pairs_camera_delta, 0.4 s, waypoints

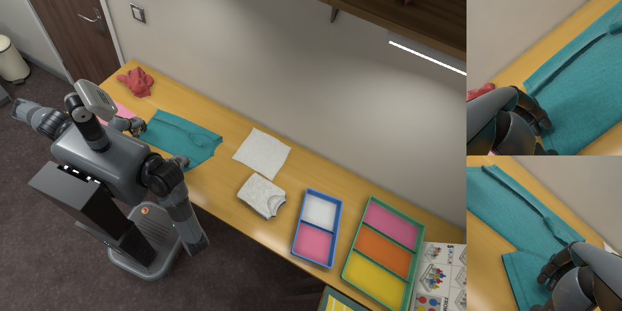R -286 65 1389, -11 50 86, 42 -76 49, 29, tips 17 24 123, 26 70 125, 6 70 125, -15 70 121. L -516 -127 1471, -12 50 86, -42 76 -50, 30, tips 17 -24 123, 26 -70 124, 6 -70 124, -15 -70 121. Base. Camera 2115, 11 -50 -86

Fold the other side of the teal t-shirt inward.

R: position x=-1 y=+7 z=+14 rotation rx=+0.1 ry=-0.2 rz=-0.4 grip=+1 thumb thumb_x=+0 thumb_y=+0 thumb_z=+0 index index_x=+0 index_y=+0 index_z=+0 middle middle_x=+0 middle_y=+0 middle_z=+0 ring ring_x=+0 ring_y=+0 ring_z=+0 | L: position x=-4 y=+11 z=+11 rotation rx=+0.0 ry=-0.2 rz=-0.4 grip=-1 thumb thumb_x=+0 thumb_y=+0 thumb_z=+0 index index_x=+0 index_y=+1 index_z=+0 middle middle_x=+0 middle_y=+0 middle_z=+0 ring ring_x=+0 ring_y=+0 ring_z=+0 | base forward=+0 left=+0 turn_left=+0.0
